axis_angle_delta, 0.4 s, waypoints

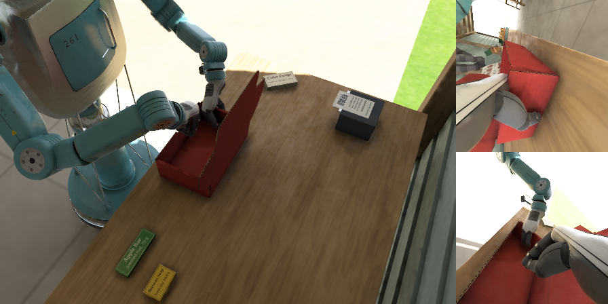R 488 -70 921, -1 1 -100, 11 99 0, 0, tips 13 47 122, 21 46 124, 5 50 125. L 516 90 800, 54 -5 -84, 4 100 -3, 5, tips 13 -38 123, 21 -57 124, 4 -59 124. Base. Camera 857 -576 1689, -26 52 -81, 90 44 0

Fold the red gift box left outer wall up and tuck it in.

right position: 0.0 0.0 0.0; thumb: 0.7 2.9 -1.7; index: -0.3 -2.0 -1.1; middle: 0.0 -1.3 -0.7
left position: 0.0 -0.1 -0.1; rotation: -0.11 -0.92 -0.38 1.0; gripper: 0.0; thumb: 0.3 -1.1 -0.4; index: 0.0 0.7 -0.2; middle: 0.0 0.1 -0.1
base: 0.0 0.0 0.0
